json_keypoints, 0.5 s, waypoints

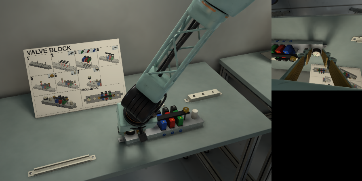R 664 -419 63, -10 -55 -83, 99 -16 -1, 47. Camera 928 338 823, -28 -76 -58, -94 34 1
{"arm": {"points": [676.0, -352.8, 162.7, 630.6, -413.4, 63.7, 697.0, -424.4, 62.9]}}

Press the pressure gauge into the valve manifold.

{"arm": {"points": [676.5, -351.8, 185.1, 631.1, -412.4, 86.2, 697.5, -423.4, 85.3]}}
